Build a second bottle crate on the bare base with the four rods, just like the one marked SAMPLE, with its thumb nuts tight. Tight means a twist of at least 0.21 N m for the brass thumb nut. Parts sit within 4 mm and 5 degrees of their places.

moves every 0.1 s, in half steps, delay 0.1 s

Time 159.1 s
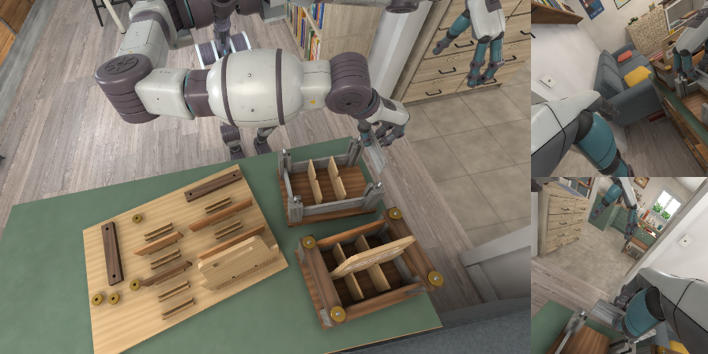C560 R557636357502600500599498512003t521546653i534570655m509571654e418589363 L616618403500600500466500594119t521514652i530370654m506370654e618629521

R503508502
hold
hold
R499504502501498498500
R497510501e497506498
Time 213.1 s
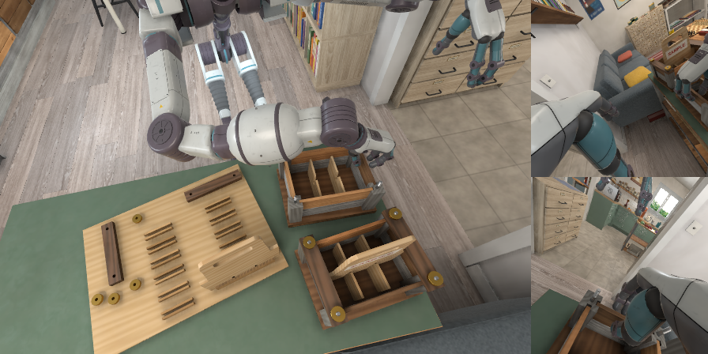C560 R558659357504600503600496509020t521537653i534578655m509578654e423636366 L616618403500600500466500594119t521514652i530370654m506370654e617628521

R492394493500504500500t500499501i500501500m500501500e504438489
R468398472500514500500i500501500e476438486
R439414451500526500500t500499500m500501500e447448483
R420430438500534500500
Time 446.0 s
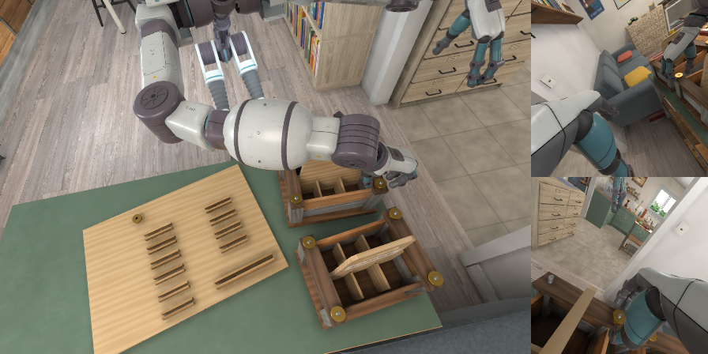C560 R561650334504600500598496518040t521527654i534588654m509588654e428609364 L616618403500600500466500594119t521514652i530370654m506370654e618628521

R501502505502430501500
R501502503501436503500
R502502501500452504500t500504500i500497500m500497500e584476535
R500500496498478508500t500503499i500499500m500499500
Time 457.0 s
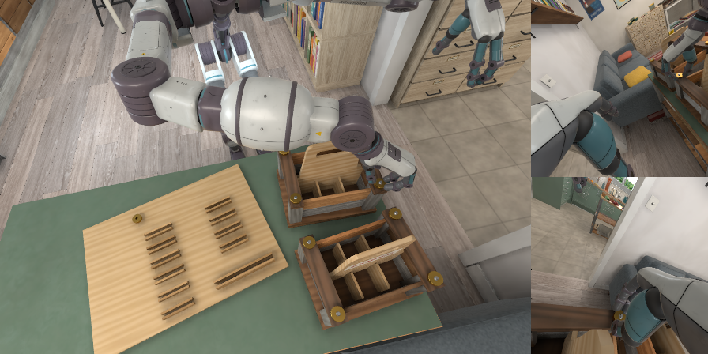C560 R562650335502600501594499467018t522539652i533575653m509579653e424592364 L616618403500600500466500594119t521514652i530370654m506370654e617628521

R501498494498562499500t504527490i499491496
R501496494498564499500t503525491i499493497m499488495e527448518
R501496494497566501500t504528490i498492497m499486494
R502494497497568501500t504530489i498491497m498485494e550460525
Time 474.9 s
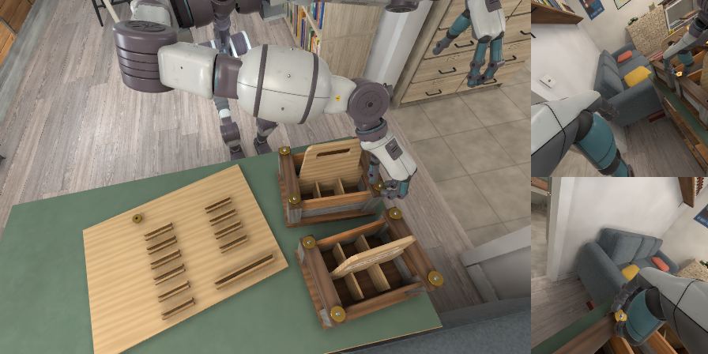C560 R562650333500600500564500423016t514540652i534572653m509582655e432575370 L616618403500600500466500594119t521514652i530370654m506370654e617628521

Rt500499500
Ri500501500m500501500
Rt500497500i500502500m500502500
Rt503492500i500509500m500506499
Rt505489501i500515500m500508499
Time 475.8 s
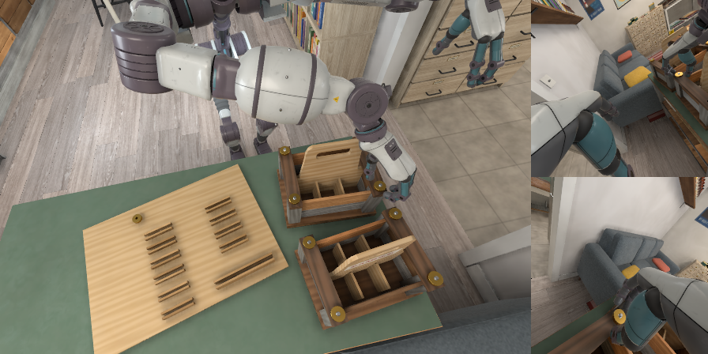C560 R561650333500600500564500424042t520528653i535591654m508591654e431575369 L616618403500600500466500594119t521514652i530370654m506370654e617628521

R502500501
Rm500499500
R501500503
hold
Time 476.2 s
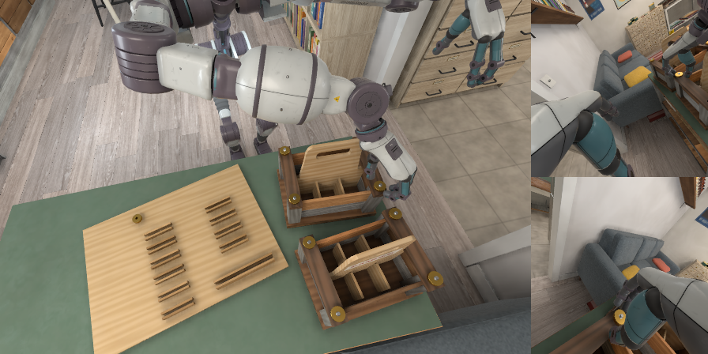C560 R561650333500600500565500424040t521528654i534588655m509589654e431575369 L616618403500600500466500594119t521514652i530370654m506370654e617628521

R500500500
hold
R500484500e498488503
R500458500e496476507
R500424500e494464510
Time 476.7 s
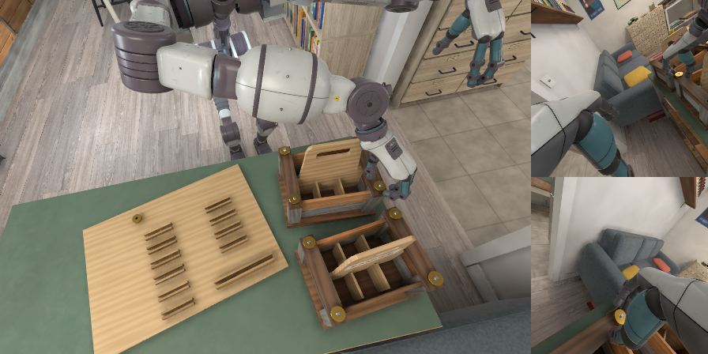C560 R561649334500600500565500424040t521528654i534588655m509588654e431574370 L616618403500600500466500594119t521514652i530370654m506370654e617628521

R500396500e495458513
R478390499500494500500e473456507
R438410499502482501500e426464496
R402438494502474501500e391482485
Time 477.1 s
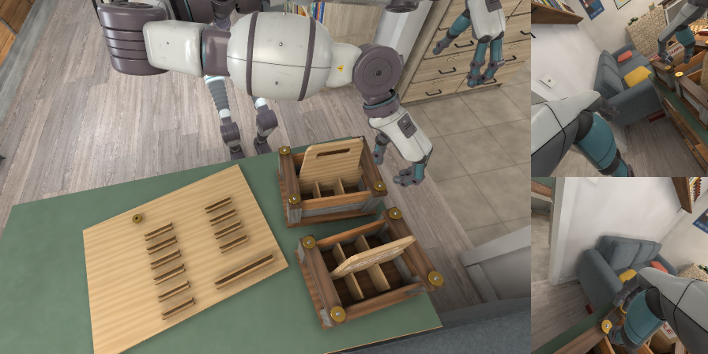C560 R560629334500600500566500425040t521528654i534588655m509588654e428566372 L616618403500600500466500594119t521514652i530370654m506370654e617628521

R379466493503468499500e370502480
R372486493503464499500e360520482
R370496494502464501500e362532487
R370504494502464501500e366544492
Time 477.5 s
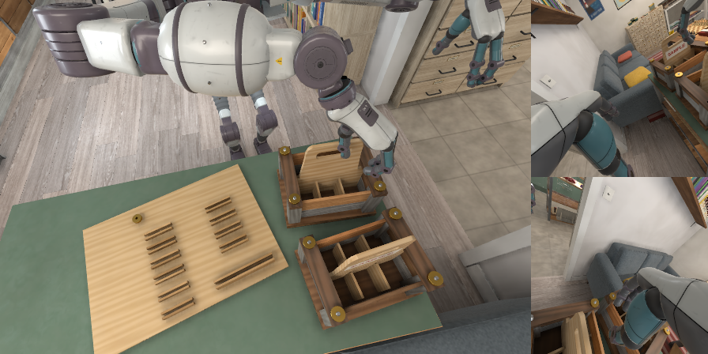C560 R536619333500600499581500442040t521528654i534588655m509588654e401565368 L616618403500600500466500594119t521514652i530370654m506370654e617628521

R370506494502462501500e371548499
R367508494503462502500e379552506
R367512494503464502500e384552513
R370514494504464500500e395550518
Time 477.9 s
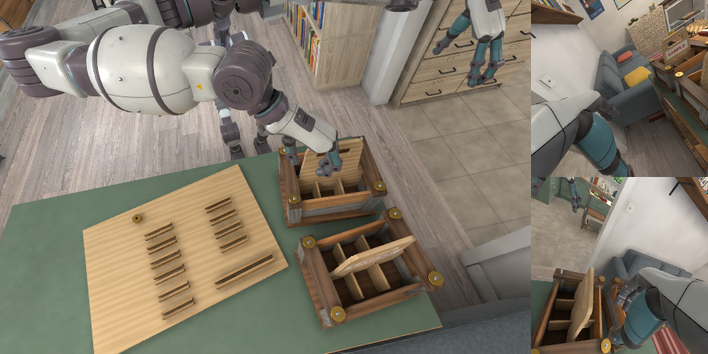C560 R508620332500600499594499466040t521528654i534588655m509588654e373574368 L616618403500600500466500594119t521514652i530370654m506370654e617628521

R371514495503464502500e405550521
R371518495503464502500e412546525
R374520494503466502500e419544527
R378524494503468502500e428542528
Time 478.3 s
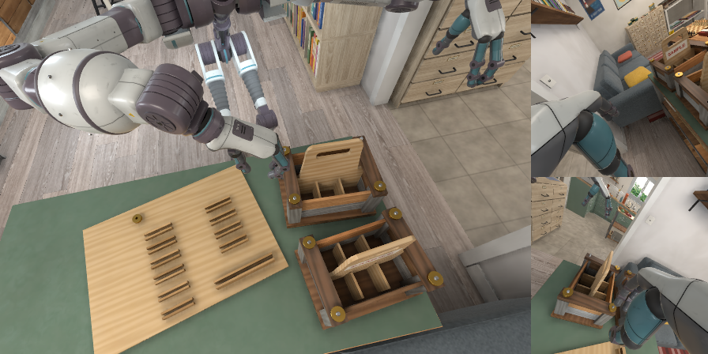C560 R480622331501600499600499492040t521528654i534588655m509588654e351584373 L616618403500600500466500594119t521514652i530370654m506370654e617628521

R380528495503468502500e435536529
R385530496502468501500e441530530
R387532495501470503500e445532531
R391536497502474504500e450528531
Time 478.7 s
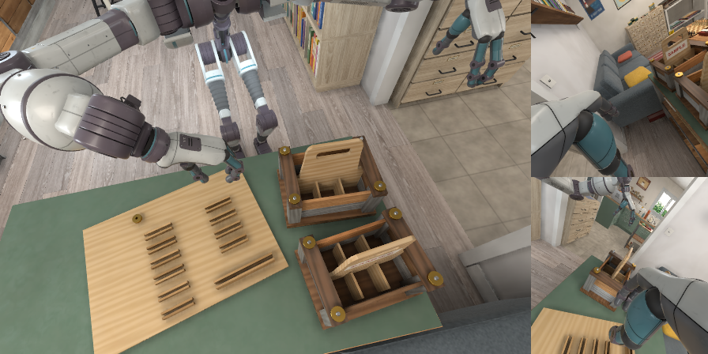C560 R454627330501600499599499517040t521528654i534588655m509588654e335592381 L616618403500600500466500594119t521514652i530370654m506370654e617628521

R395540497503474502500e455526530
R399542495502476501500e462524526
R404546495502478504500e463524527
R407548497502478504500e470518524 Le500496504
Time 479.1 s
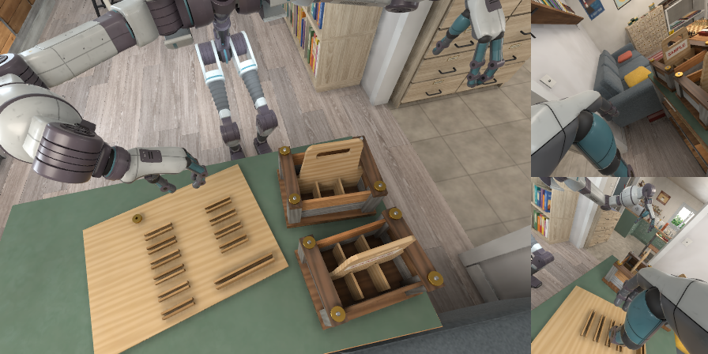C560 R431635329501600499594499535040t521528654i534588655m509588654e324599388 L616618403500600500466500594119t521514652i530370654m506370654e618629521

R410550496501480503500e469516526
R414552497501482503500e473516523 Le500496500
R419554497501482503500e475518523
R426552496501484503500e479514520
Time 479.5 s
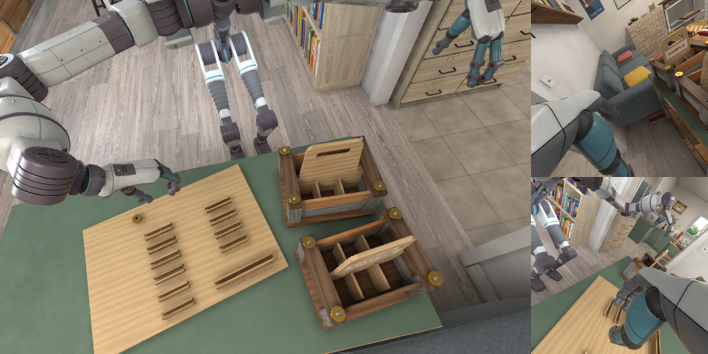C560 R411646329500600500587500549040t521528654i534588655m509588654e317603394 L616618403500600500466500594119t521514652i530370654m506370654e618629521

R428558497501486503500e480516518
R432556498502486501500e484516516 Le500500500
R437556498502488501500e487516515
R441556498501490503500e487512515
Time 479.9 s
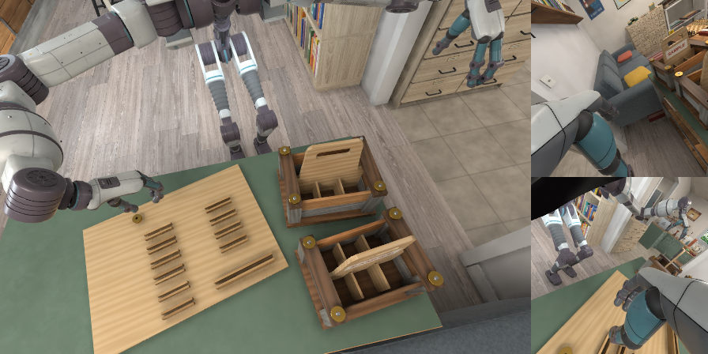C560 R396657328500600500581500559040t521528654i534588655m509588654e313606398 L616618403500600500466500594119t521514652i530370654m506370654e618629521

R441558498499490502500e489514512
R445556498499492502500e489514512
R451554497499492502500e493510508
R456552500
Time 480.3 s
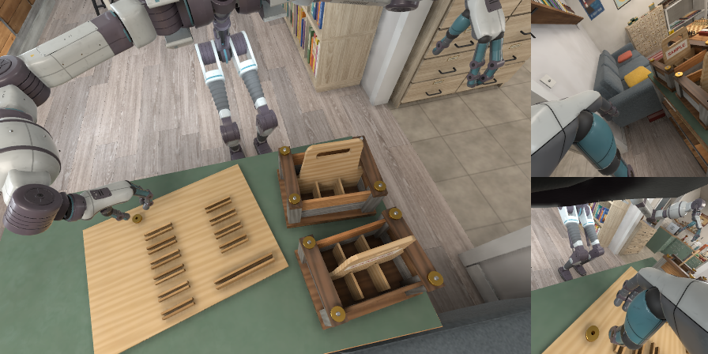C560 R383670327500600500577500564040t521528654i534588655m509588654e310609401 L616618403500600500466500594119t521514652i530370654m506370654e618628521

R466540499500496500500
R477528500
R491512499
hold
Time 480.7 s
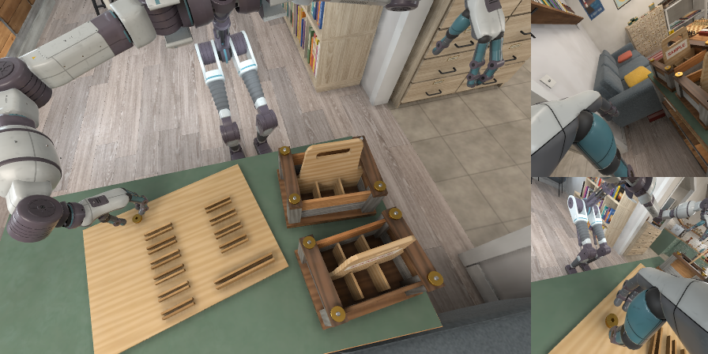C560 R375679327500600500574500567040t521528654i534588655m509588654e309611402 L616618403500600500466500594119t521514652i530370654m506370654e617628522

hold
hold
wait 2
R499500497
hold
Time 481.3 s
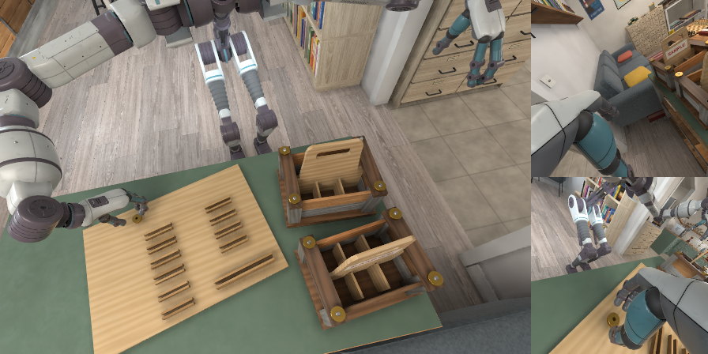C560 R375679327500600500574500567040t521528654i534588655m509588654e309611403 L616618403500600500466500594119t521514652i530370654m506370654e617628522

hold
hold
R504506505
R508512507
R507514504
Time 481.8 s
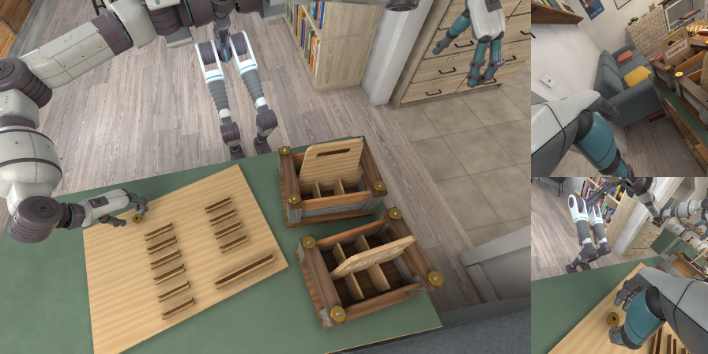C560 R375680327500600500574500567040t521528654i534588655m509588654e309611402 L616618403500600500466500594119t521514652i530370654m506370654e617628522

R503514499
R500516500
R500518500
R500520500
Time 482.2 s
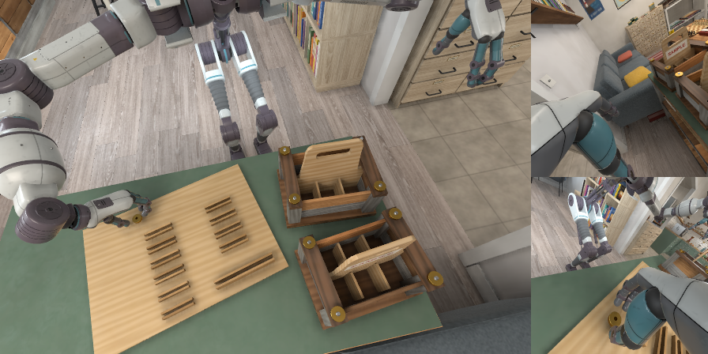C560 R376683328500600500574500567040t521528654i534588655m509588654e309612402 L616618403500600500466500594119t521514652i530370654m506370654e617628522

R500520500
R500512500
hold
hold
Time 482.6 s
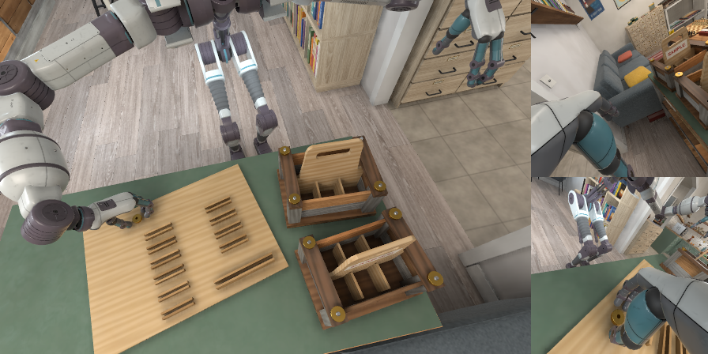C560 R376686328500600500574500567040t521528653i534588655m509588654e309613402 L616618403500600500466500594119t521514652i530370654m506370654e617628522

hold
R497504501t500504500i500496500m500496500
Rt500505500i500495500m500495500
Rt500506500i500494500m500495500
R502504501t501506500i500494500m500495500
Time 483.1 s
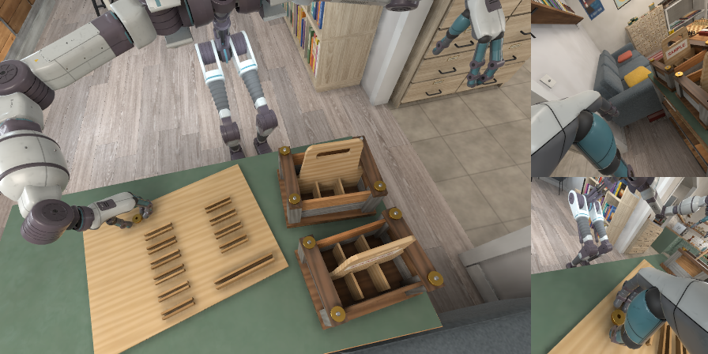C560 R376686328499600500574501567035t521529654i534584655m509584654e309613402 L616618403500600500466500594119t521514652i530370654m506370654e617628522

Rt501507500i500494500m500495500
Rt501507499i500494500m500495500
R500504500t501508499i500494500m500495500
Rt500507499i500497500m500495500
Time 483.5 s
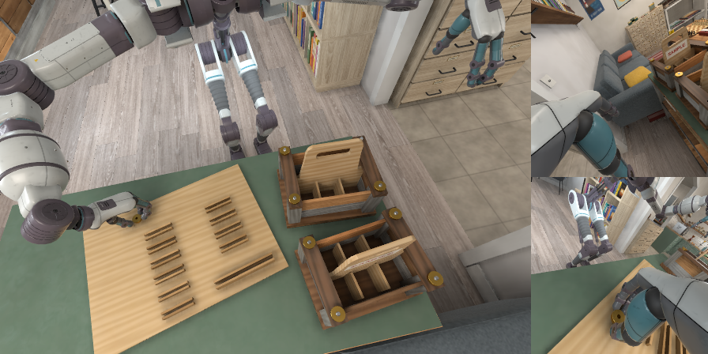C560 R376686328499600499574501567024t521534654i534578655m509579655e309613402 L616618403500600500466500594119t521514652i530370654m506370654e617628522

R500502500t500502500i500499500m500498500
Rt501514496i499493497m499495497
Rt503526491i498486495m499489494
Rt504537486i497481493m499484492
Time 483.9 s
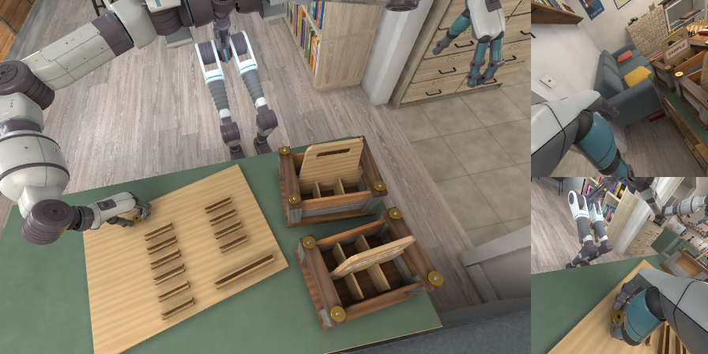C560 R376686328500600500574500567021t521535654i534576655m509577654e309613402 L616618403500600500466500594119t521514652i530370654m506370654e617628522

R500500500t504535487
R500496500
R500484500
R500472500
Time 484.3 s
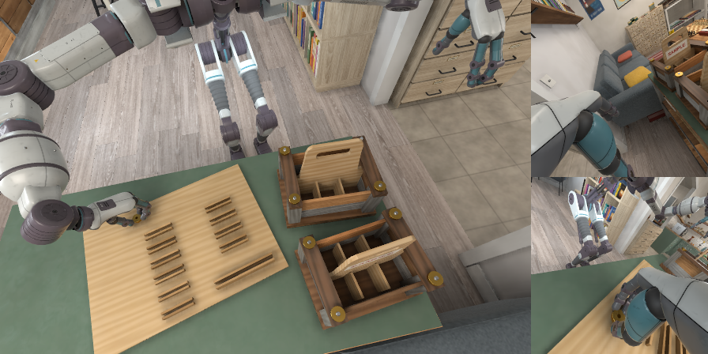C560 R376685328500600500574500567019t521537653i535576655m509576654e309613402 L616618403500600500466500594119t521514652i530370654m506370654e617628522

R500460500e497484501
R500454500
R500456500
R502468501
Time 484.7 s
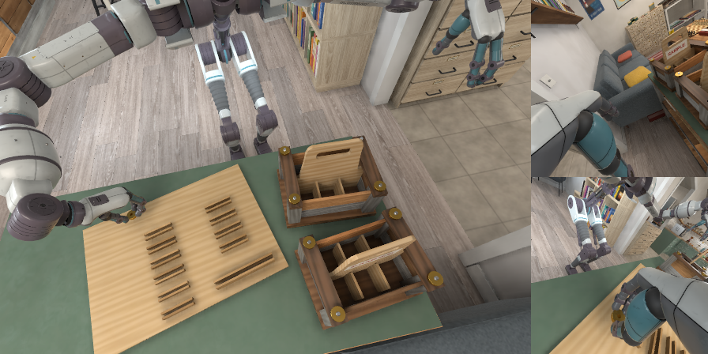C560 R376676328500600500574500567019t521537653i535576655m509576654e309611403 L616618403500600500466500594119t521514652i530370654m506370654e618628521

R500484500
R501496498
hold
hold
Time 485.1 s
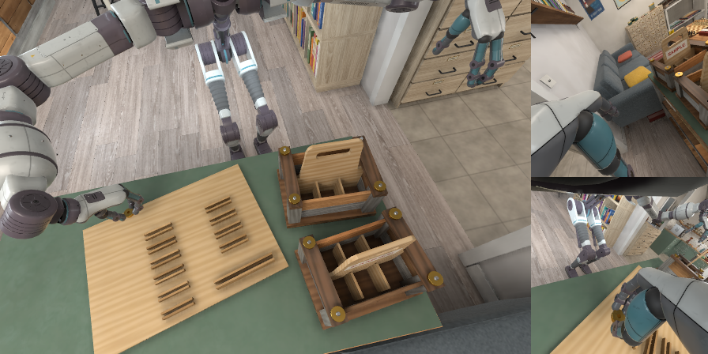C560 R376673328500600500574500567019t521537653i535576655m509576654e308610403 L616618403500600500466500594119t521514652i530370654m506370654e618628521

R522484506500494500500
R548464514500490500500
R577446519499486502500
R595438523500482500500e535480463
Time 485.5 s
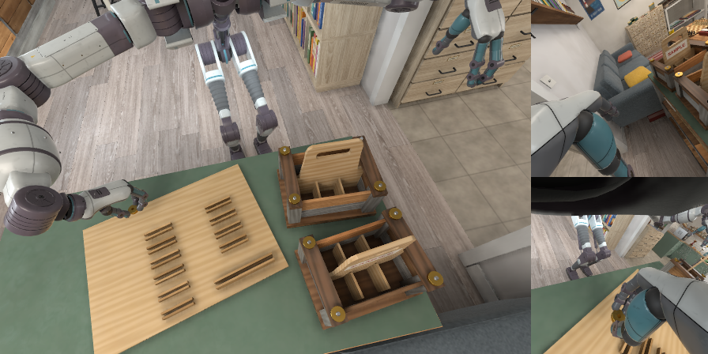C560 R383668329500600500571500571019t521537653i535576655m509576654e310610401 L616618403500600500466500594119t521514652i530370654m506370654e618628521

R609440526502480501500e545478454
R613444528502482501500e548482454
R616454530501484498500e554490450
R620454528501484498500e558484452
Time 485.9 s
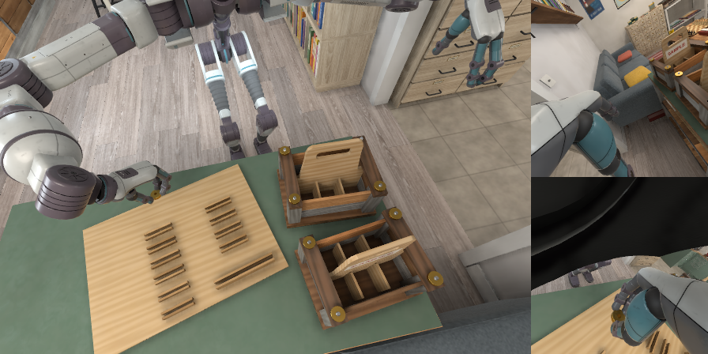C560 R407656335499600500560501580019t521537653i535575655m509576654e319606392 L616618403500600500466500594119t521514652i530370654m506370654e618628521

R619458530501484498500e567482449
R621460531501486498500e570482451
R622460529501486498500t505534487m499485494e577484450
R619460530500484500500e587484449
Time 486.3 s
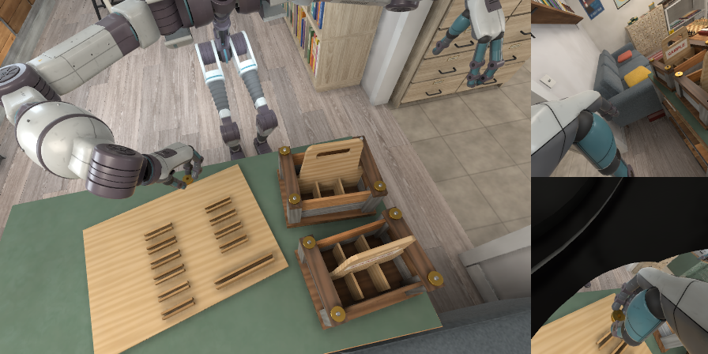C560 R433646342499600500551500586019t521537653i535575655m509576654e333602381 L616618403500600500466500594119t521514652i530370654m506370654e617628521

R619462530500484500500e593482452
R622462529501486498500e594478457
R621464531501486498500e599482460
R621464531499486497500e603480465
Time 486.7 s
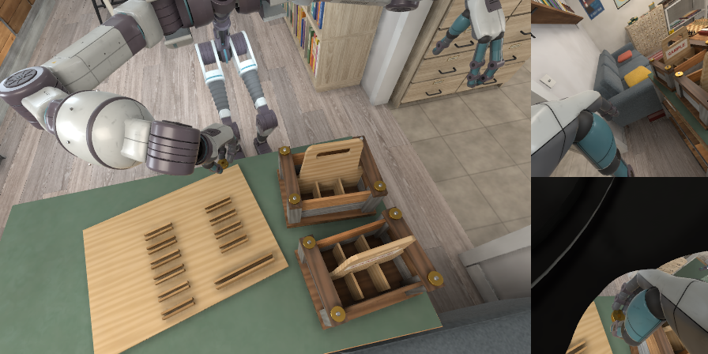C560 R460638348499600500540500592019t521537653i535576655m509577654e353597370 L616618403500600500466500594119t521514652i530370654m506370654e617628521

R621462531499486497500e610476469
R621464531500486500500e614478476
R621466531500486500500e617478482
R621462531499486497500e620474489
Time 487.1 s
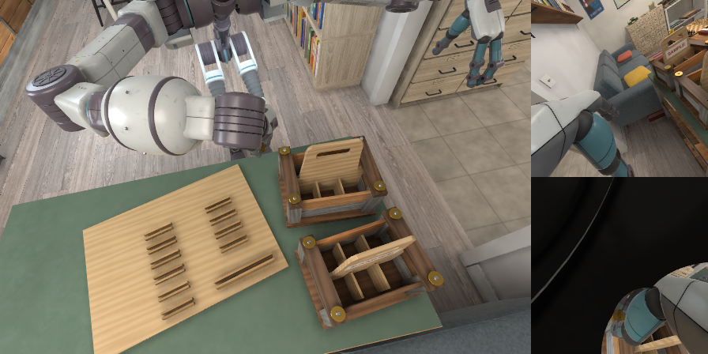C560 R486630355499600500530500595019t521537653i535576655m509577654e377593364 L616618403500600500466500594119t521514652i530370654m506370654e618629521

R620466532499486497500e620476496
R619470530498486499500e624482502
R617472529498486499500e624484509
R615476529498486499500e624482517
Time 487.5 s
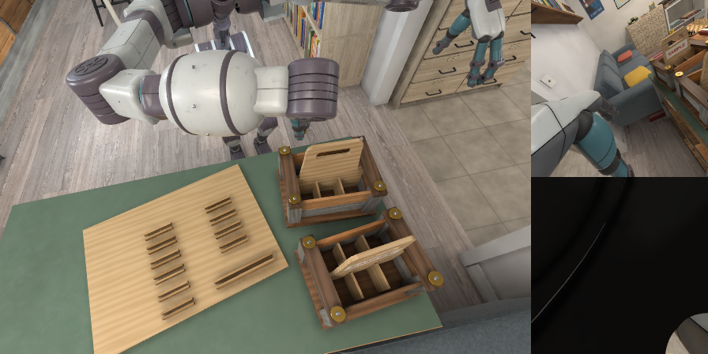C560 R513623361499600500519500598019t521537653i535576655m509577654e405588362 L616618403500600500466500594119t521514652i530370654m506370654e618628521

R611478527498488499500e625480524
R608488528498488499500e621486531
R604496528499488497500e619492534
R599506525498488499500e613500540
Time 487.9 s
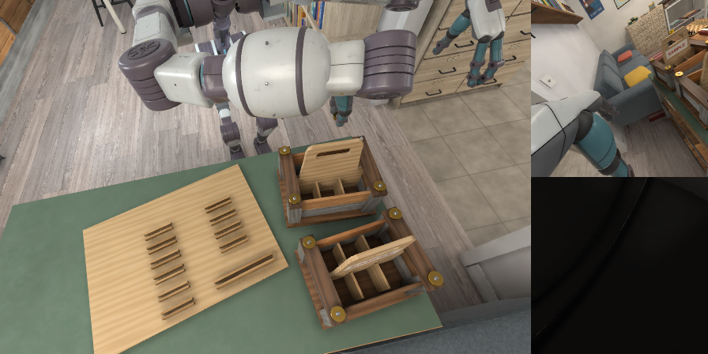C560 R537619367499600500510500600019t521537653i535576655m509577654e432584367 L616618403500600500466500594119t521514652i530370654m506370654e617628521

R589520522498488499500t506534487i496481493m498484492e603508541
R578536517498490499500e588512539
R555552513498492499500
R533564507498494499500
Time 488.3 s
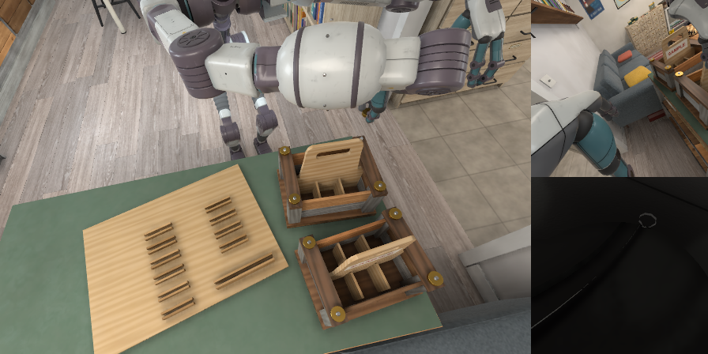C560 R556624372499600501501499600019t522537653i535576655m508576654e455586376 L616618403500600500466500594119t521514652i530370654m506370654e618628521

R509568501
R495566497e486530488
R487556495
R488542497
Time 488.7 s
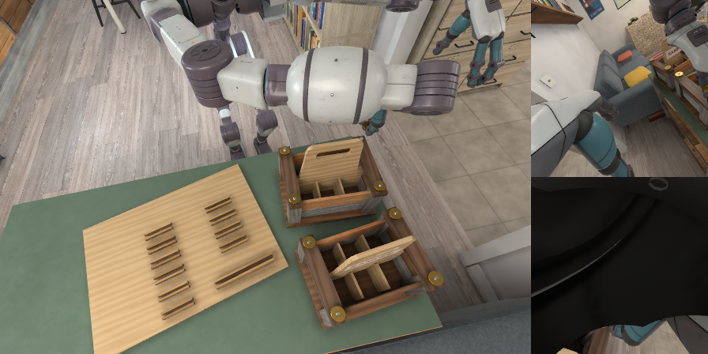C560 R557639372499600500499500600018t522537653i535576655m508576654e459593377 L616618403500600500466500594119t521514652i530370654m506370654e618628521

R492524498
hold
hold
hold
R498500499498502499500
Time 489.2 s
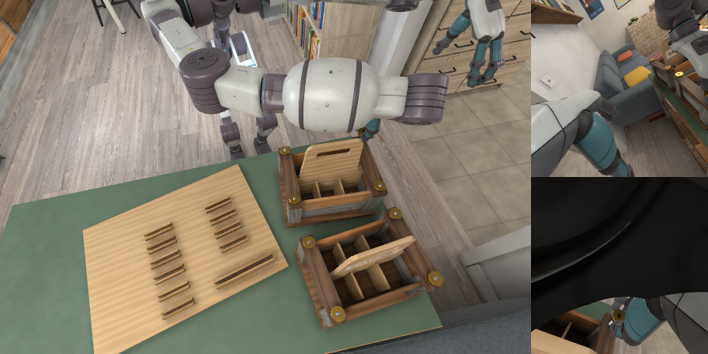C560 R556643372499600500499500600018t522537653i535576655m508576654e456597375 L616618403500600500466500594119t521514652i530370654m506370654e618628522

R498502499499502497500
R498508499
R500514500
R502514501
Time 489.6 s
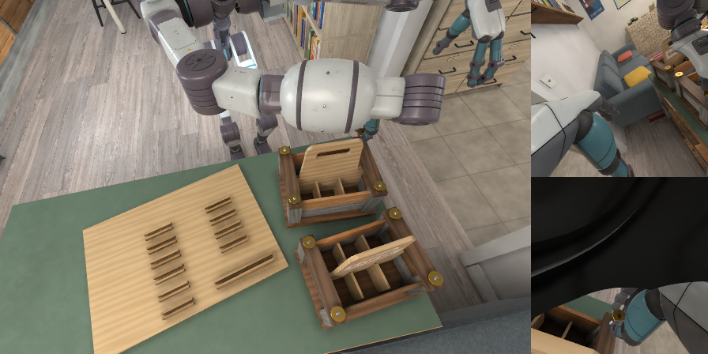C560 R556644372501600500500500600018t522537653i535576655m508576654e455597375 L616618403500600500466500594119t521514652i530370654m506370654e617628521

R502514501
Rt504534487m500485494
hold
hold
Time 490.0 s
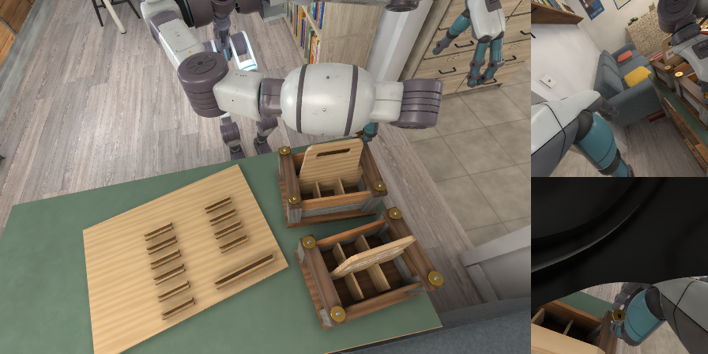C560 R556646372501600500500500600018t522537653i535575655m508576654e455599375 L616618403500600500466500594119t521514652i530370654m506370654e618628521

R500498500
R500490500
R502492501
R503500502
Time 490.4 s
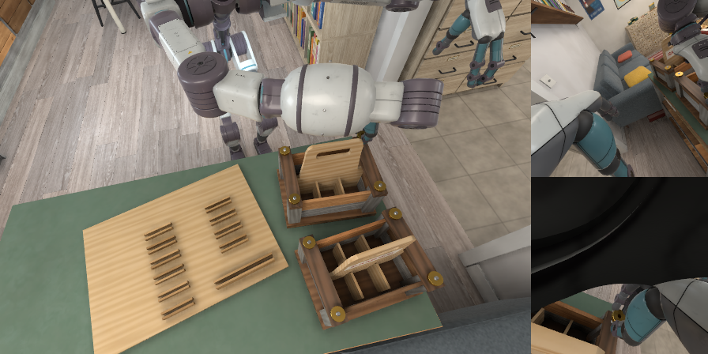C560 R556646372501600500500500600019t521537653i535575655m509577654e455599375 L616618403500600500466500594119t521514652i530370654m506370654e618628521

R502504501
R499502502e498494499
R497502501
R497502501
